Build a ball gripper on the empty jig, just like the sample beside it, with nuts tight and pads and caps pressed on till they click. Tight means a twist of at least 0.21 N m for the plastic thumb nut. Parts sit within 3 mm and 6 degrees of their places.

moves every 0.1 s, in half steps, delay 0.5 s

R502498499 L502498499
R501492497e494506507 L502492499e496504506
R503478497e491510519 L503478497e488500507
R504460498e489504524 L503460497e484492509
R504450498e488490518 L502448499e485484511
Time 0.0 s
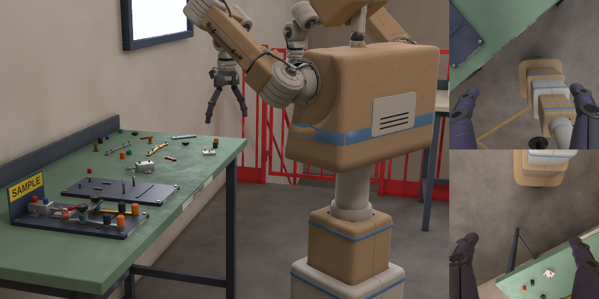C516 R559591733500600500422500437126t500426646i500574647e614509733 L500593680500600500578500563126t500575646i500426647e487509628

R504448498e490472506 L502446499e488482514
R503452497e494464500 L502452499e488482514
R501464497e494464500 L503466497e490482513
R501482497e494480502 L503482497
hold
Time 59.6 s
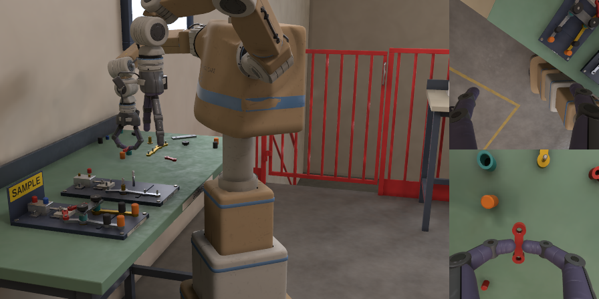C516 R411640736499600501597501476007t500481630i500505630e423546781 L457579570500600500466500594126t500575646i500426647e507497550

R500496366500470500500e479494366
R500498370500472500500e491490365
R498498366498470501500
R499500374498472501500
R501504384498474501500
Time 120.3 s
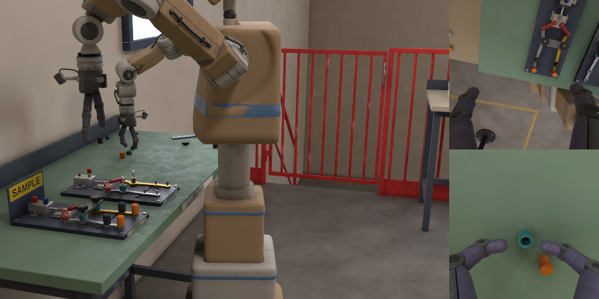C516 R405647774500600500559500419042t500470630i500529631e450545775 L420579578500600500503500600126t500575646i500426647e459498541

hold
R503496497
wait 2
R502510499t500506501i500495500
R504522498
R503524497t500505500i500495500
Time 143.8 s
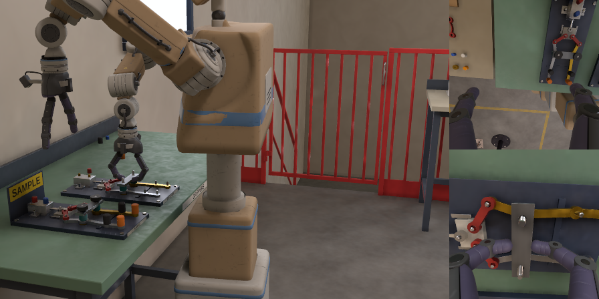C516 R424642664499600500596501473023t500477630i500516631e432547709 L403579565500600500516500599126t500575646i500426647e437497524

hold
hold
hold
Rt500498502i500502502
Rt500488510i500512510
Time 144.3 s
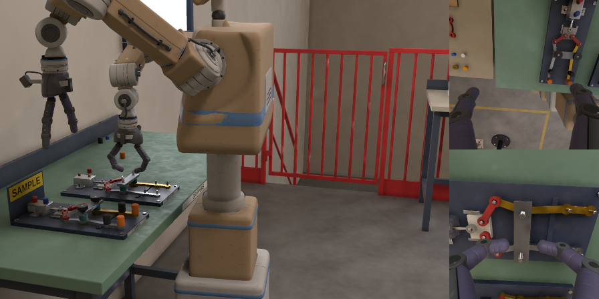C516 R424634664498600500596502473035t500473630i500525631e432541710 L403579565500600500516500599126t500575646i500426647e438497524

Rt500475516i500530516
Rt500459513i500537513
Rt500468507i500532507
Rt500478500i500522500
Rt500490498
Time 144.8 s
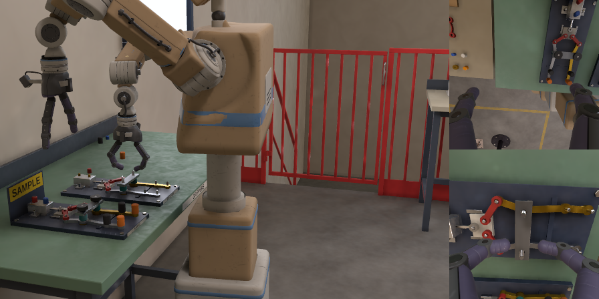C516 R424633664499600500596501473037t500473632i500526632e432540710 L403579565500600500516500599126t500575646i500426647e438497524

hold
hold
R506496515t500512501i500488500
R511496532t500515500i500488500
R517498562i500489500
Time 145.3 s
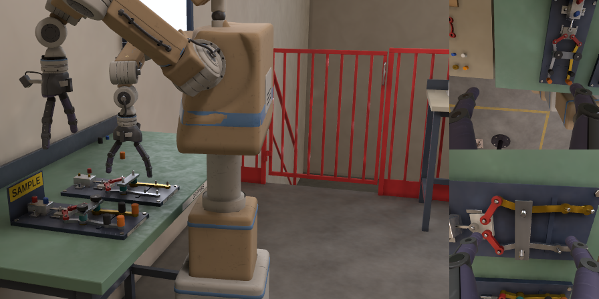C516 R424633664499600500596501473126t500428647i500572647e432540710 L403579565500600500516500599126t500575646i500426647e438497524

R523498590t500507499i500490499
R527498612t500504500i500489500
R529498622501498497500t500505500i500489500
R532498628t500505500i500488500
R533498625t500507500i500489500
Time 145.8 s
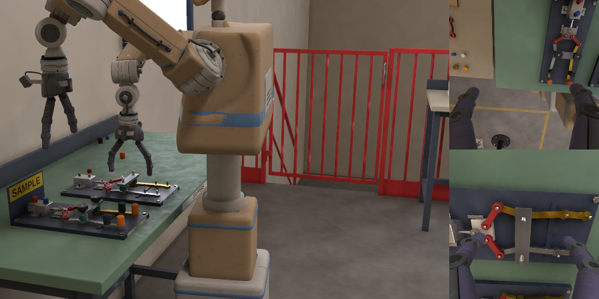C516 R425633668498600500596502473108t500438647i500562647e432539713 L403579565500600500516500599126t500575646i500426647e438497524

R532498628499500498500t500508500i500488500e583488604
R532498628t500508500i500488500
R531498626t500508500i500495500
R531498626502498499500t500508500i500495500
R530498628t500508500i500496500
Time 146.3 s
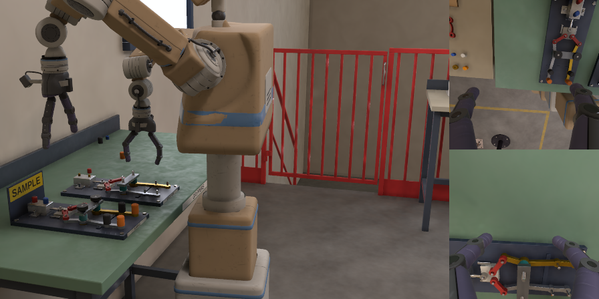C516 R432633700499600500596501474081t500447646i500545647e446538745 L403579565500600500516500599126t500575646i500426647e438498524

R532500628t500502500i500498500
R531504626t500503500i500492499
R531508626t500505500i500499500
R531512626t500505500
R531514626503498501500t500501500i500501500
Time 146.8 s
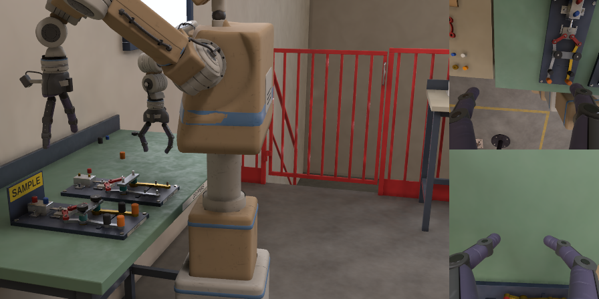C516 R440633733500600500597500474058t500460646i500535647e473538766 L403579566500600500516500599126t500575646i500426647e438497524

R529514622t500502500i500501500
R530514624
R531516626
R531516626502498499500
R526514615
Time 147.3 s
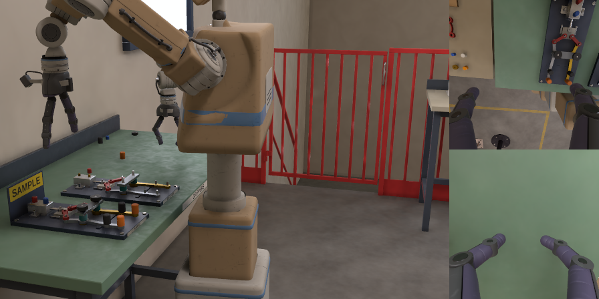C516 R448636765500600499597500475050t500465646i500532647e494541773 L403579566500600500516500599126t500575646i500426647e437497524

R522512599
R515510572
R510506544
R503500518
hold
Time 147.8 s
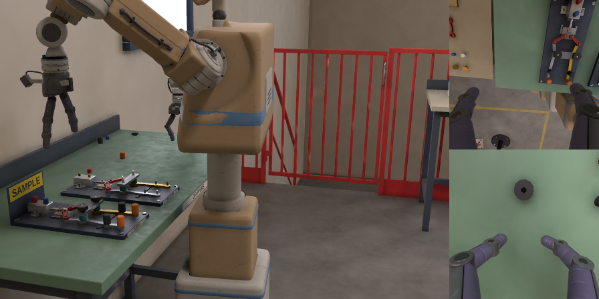C516 R455641794500600499597499475049t500467646i500532647e497542773 L403579566500600500516500599126t500575646i500426647e437497524

R501496497
hold
hold
hold
R502496495
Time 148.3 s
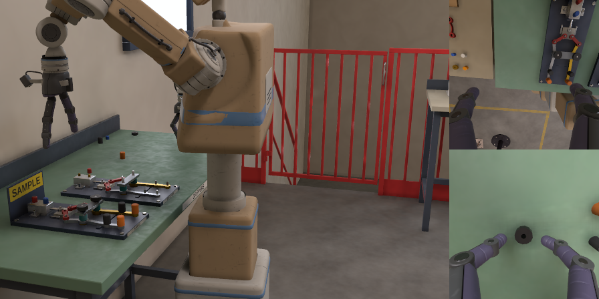C516 R458643808500600500597500476049t500467646i500532647e489545772 L403579566500600500516500599126t500575646i500426647e437497524

R501496493
hold
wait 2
R501508497t500505500i500495500
R501520497
R503524497t500505500i500495500
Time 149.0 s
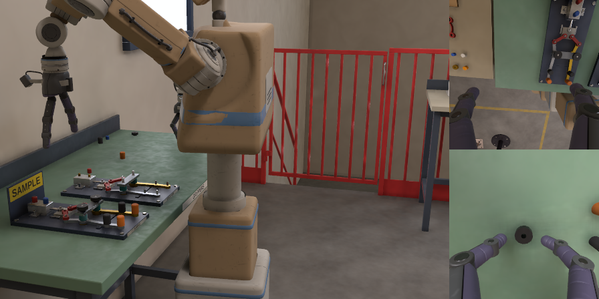C516 R458643808500600500597500476049t500467646i500532647e489545772 L403579566500600500516500599126t500575646i500426647e437497524

R503516497501500502500t500505500i500495500
Rt500505500i500495500
R501500497t500505500i500495500
Rt500505500i500495500
Rt500505500i500495500
Rt500505500i500495500
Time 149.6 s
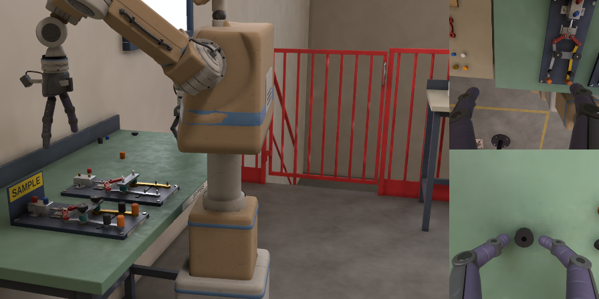C516 R458647808501600500597499476040t500471646i500528647e488547771 L403579566500600500516500599126t500575646i500426647e437497524

R503496497t500503499i500495499
Rt500504498i500493497
hold
R501492497t500506498i500491497
R501476493500498500500i500492498
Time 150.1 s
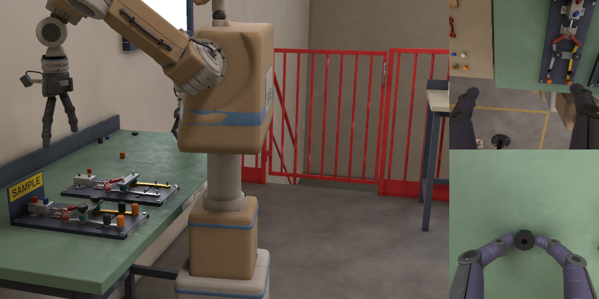C516 R457648808500600500597500476027t500478646i500522647e488548771 L403579566500600500516500599126t500575646i500426647e437497524

R498456484500492500500
R495430461500480500500
R487416434500464500500
R481420404500448500500
R475436383499436498500
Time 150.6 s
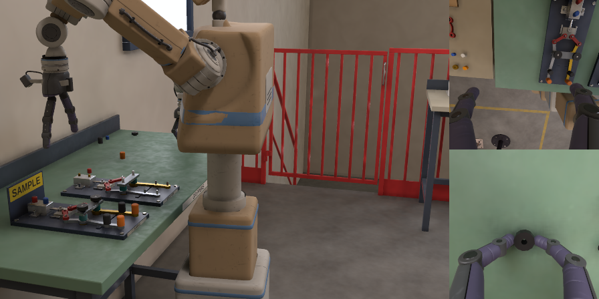C516 R457648808500600500597500476025t500479646i500521646e489547771 L403579566500600500516500599126t500575646i500426647e437497524

R472462371499430498500
R472486371499428498500
R472496366497426499500
R470498367497426499500
R472498366497426499500
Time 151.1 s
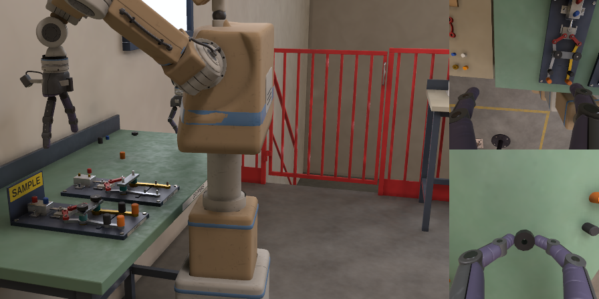C516 R455632796499600501600501499025t500479646i500521646e499541773 L404579566500600500516500599126t500575646i500426647e437497524

R472498366497426499500e417484483 Le501500502
R471498365497426499500e405480475
R473498368497430499500
R474498370497430499500
R473498368497428499500
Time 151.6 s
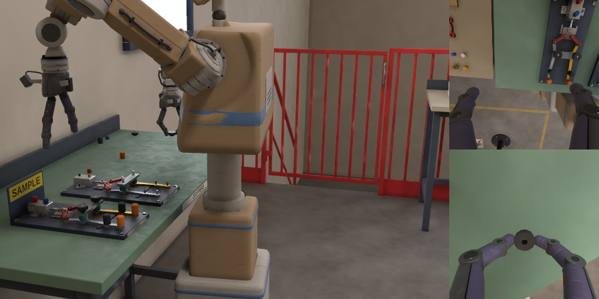C516 R447628764499600501582500558025t500479646i500521646e496539773 L403579566500600500516500599126t500575646i500426647e437497524

R472498371499428498500
R473498368499428498500e389492412
R473498368498428501500e400492401
R473498373498430501500
R473498375498430501500
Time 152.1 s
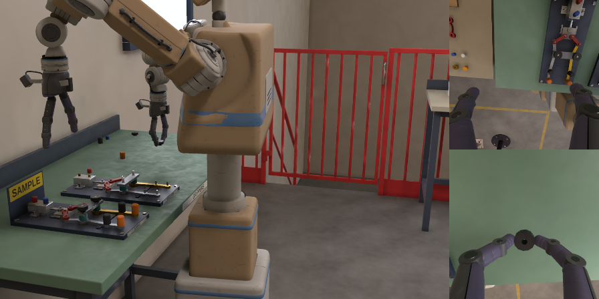C516 R438628728499600501525499597025t500479646i500521646e466535762 L403579566500600500516500599126t500575646i500426647e438497524

R473496375498430501500
R473498375498428501500
R473500375500430500500
R474504381500434500500
R478506396498442501500
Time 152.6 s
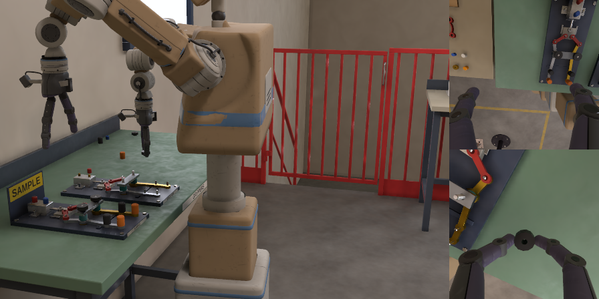C516 R431628698500600501468499595025t500479646i500521646e445534743 L403579565500600500516500599126t500575646i500426647e438497524

R484506424498456501500
R490504456498472501500
R497502482
R500500496
R503498501499500503500
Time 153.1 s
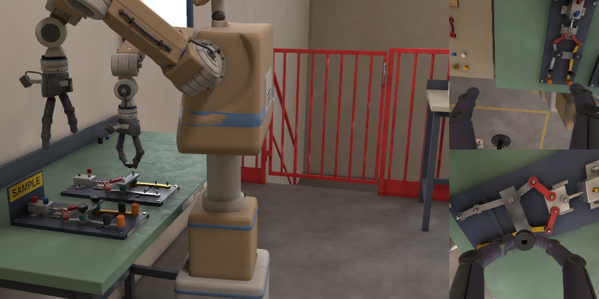C516 R423629663500600501416500554025t500479646i500521646e432535707 L403579565500600500516500599126t500575646i500426647e438497524

hold
hold
hold
hold
R502498504
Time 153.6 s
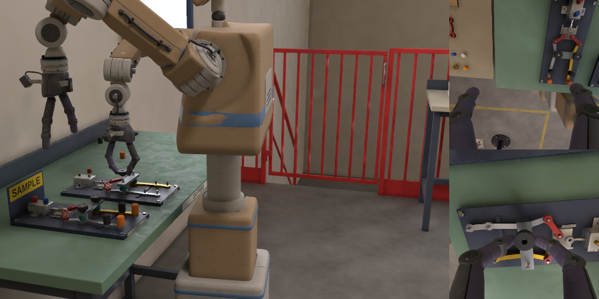C516 R421630655501600500408500539025t500479646i500521646e432535701 L403579565500600500516500599126t500575646i500426647e438497524

R503498507
hold
hold
hold
hold
R503502501
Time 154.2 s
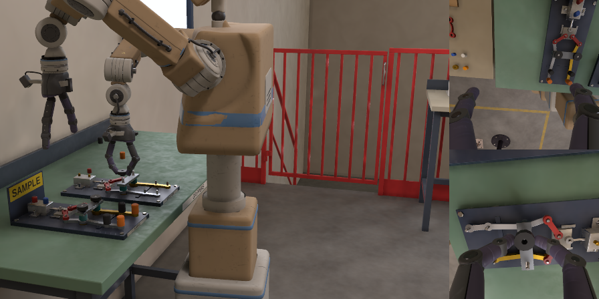C516 R421630655500600500408500539025t500479646i500521646e432535701 L403579565500600500516500599126t500575646i500426647e438497524

R503508501
R501510502
R501510502
R503510501
R504510500
R503510503
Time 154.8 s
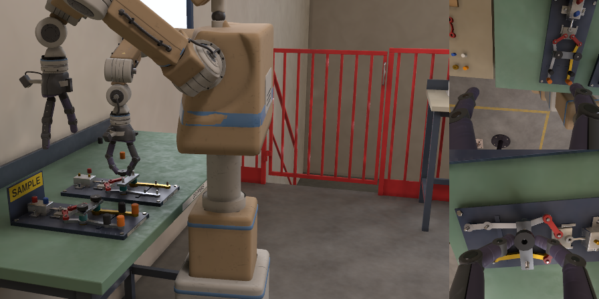C516 R421631655500600500408500539025t500479646i500521646e432536701 L403579565500600500516500599126t500575646i500426647e438497524

R503508503
hold
hold
R503498501500522500500
R503498501500550500500
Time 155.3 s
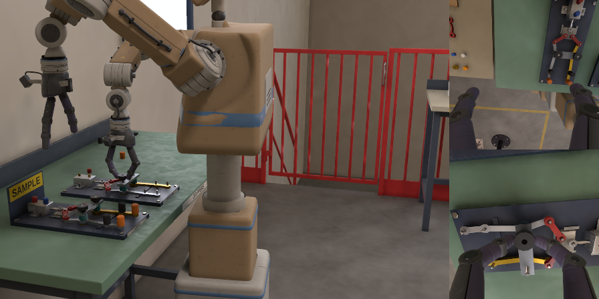C516 R421634655500600500408500539025t500479646i500521646e431538701 L403579565500600500516500599126t500575646i500426647e438497524

R503500503500580500500
R503500503500598500500e500506500
R502498504500610500500
R503498503500612500500e499498498
R503498503500614500500e499498498
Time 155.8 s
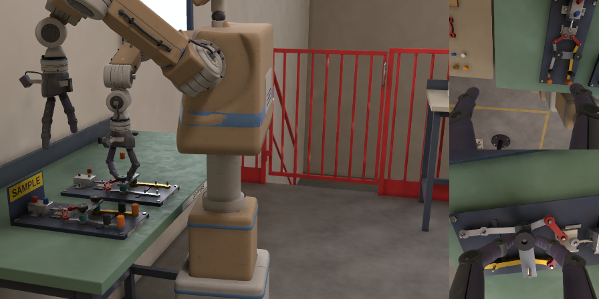C516 R421635655500600500412500548025t500479646i500521646e431539701 L403579565500600500516500599126t500575646i500426647e438497524

R503498503501614502500 L503496503
R503498503501614502500e499506498
R503500503500612500500e499504498
R503498501498612501500e499496498
R503498501498612501500e497500497
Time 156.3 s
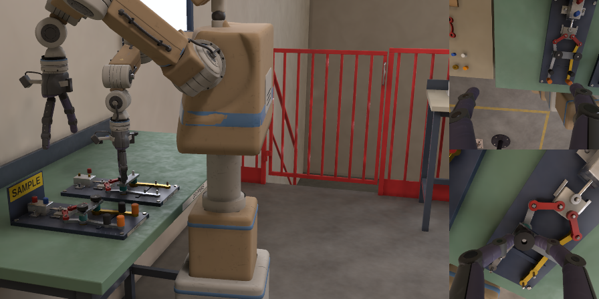C516 R421635655500600500491500600025t500479646i500521646e431540701 L403579565500600500516500599126t500575646i500426647e438497524

R503498503500614500500e498498496
R503498503500612500500e499504498
R503498501500612500500e498502496
R503498501500614500500e498504496
R503498503500614500500e498500496
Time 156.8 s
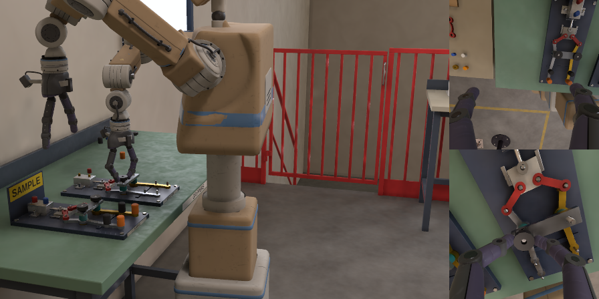C516 R421635655500600500573500569025t500479646i500521646e431541702 L403579565500600500516500599126t500575646i500426647e438497524

R503498503500612500500e498500496
R503498501500614500500e500496496
R503498501500614500500e498502496
R503498503498612501500e499500503
R503498503498614501500
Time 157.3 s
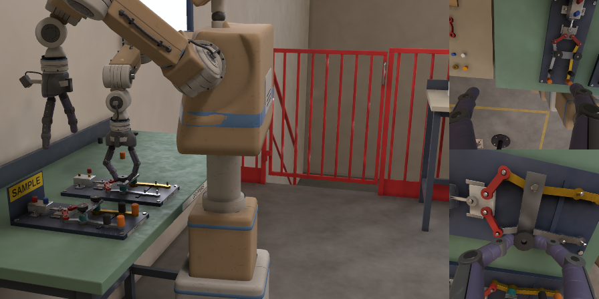C516 R421635655500600500595500468025t500479646i500521646e431541701 L403579565500600500516500599126t500575646i500426647e438497524

R503498501500614500500e501500497
R503498501500614500500
R503498501500612500500e500492496
R503498503500614500500
R503496501500612500500e501494497
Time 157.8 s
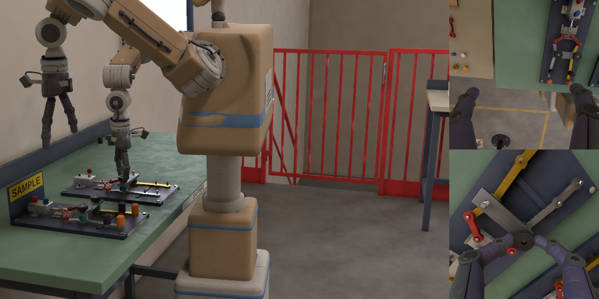C516 R421635655500600500524500403025t500479646i500521647e431541702 L403579565500600500516500599126t500575646i500426647e438497524

R503498501498612501500
R503498501498614501500e499510503
R503498503500606500500
R503498501500568500500
R503498501
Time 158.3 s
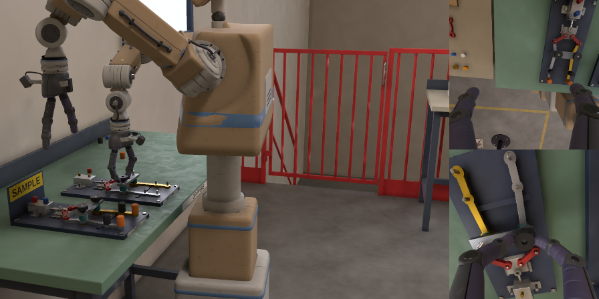C516 R421635655500600500432500426025t500479646i500521647e431541701 L403579565500600500516500599126t500575646i500426647e438497524

hold
R503498503500500500500
Rt500504499i500494498
R503498501500498500500t500501500i500498500
R503498501500488500500t500499500i500501500
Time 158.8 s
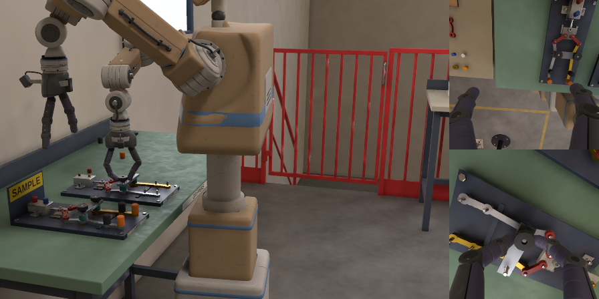C516 R421635655500600500401500487025t500479646i500521647e431544702 L403579565500600500516500599126t500575646i500426647e438497524

R503498501500464500500t500497500i500503500
R503498503500436500500t500496500i500504500
R503496501500410500500i500503500
R503496501500396500500e500476489
R501496502500388500500
R503498503500386500500
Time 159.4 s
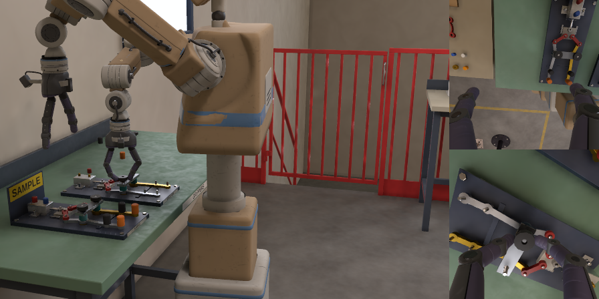C516 R421635655500600500403500477029t500478646i500523647e431543702 L403579565500600500516500599126t500575646i500426647e438497524

R503498503500384500500e501474491
R503498501500384500500
R503498501500384500500
R503496501500388500500e503474486
R503496503500386500500
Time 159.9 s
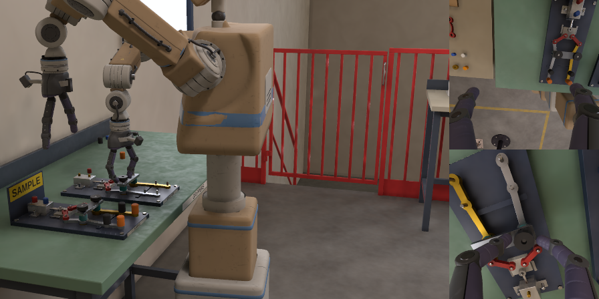C516 R421635655500600500457500410035t500474646i500525647e431538700 L403579565500600500516500599126t500575646i500426647e438497524

R502498504500386500500
R503498501499384498500
R503496501500384500500e502488490
R503498501500386500500e500498500
R503498503500388500500e499504503
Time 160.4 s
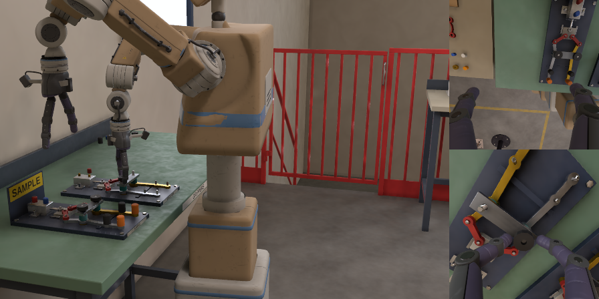C516 R421635655500600500544501410035t500474646i500526647e432533697 L403579565500600500516500599126t500575646i500426647e438497524

R502498504500384500500e499504503
R503496501500384500500e500500500
R503498501500386500500e500502496
R503498501500384500500e500500500
R503498501500386500500
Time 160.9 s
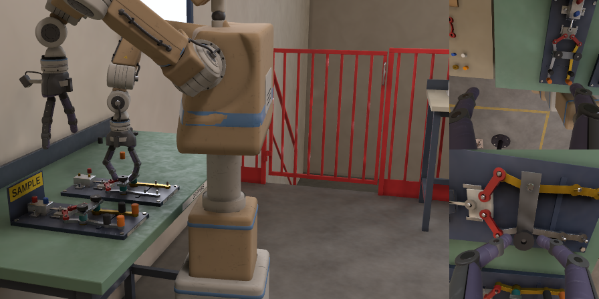C516 R421635655500600500599500490035t500474646i500526647e433529695 L403579565500600500516500599126t500575646i500426647e438497524

R503498501500388500500e499502503
R503496501500386500500
R503498503500386500500e499506503
R502498504500384500500e499506503
R503498501500386500500e499504503
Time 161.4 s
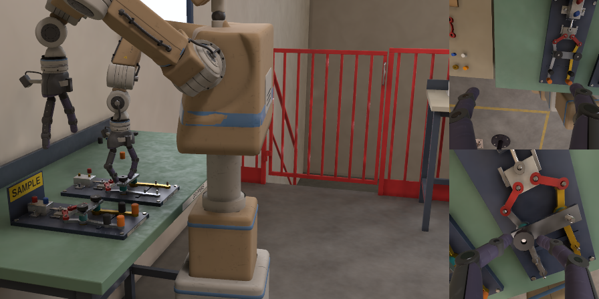C516 R421635655500600500562500579035t500474646i500526647e433529695 L403579565500600500516500599126t500575646i500426647e438497524

R503496501500386500500e499502503
R503498501500386500500
R503498501500386500500
R503498501500394500500
R503496503500430500500
